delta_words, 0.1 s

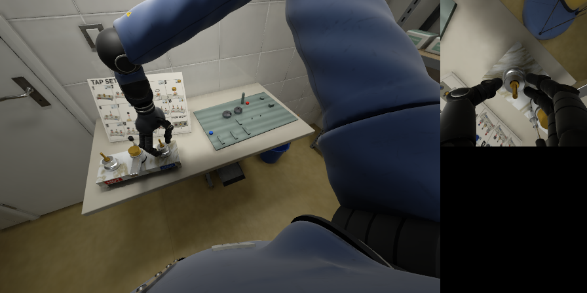R -244 480 411, 0 100 0, -48 -1 -88, 44, tips 0 -34 177, 15 33 178, -15 32 178. Base. Camera 590, 0 77 64, 100 0 0

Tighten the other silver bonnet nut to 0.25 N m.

R down 1 ccw 23 tipleft 1 open 1t500500500i500500500m500500500 B500500500
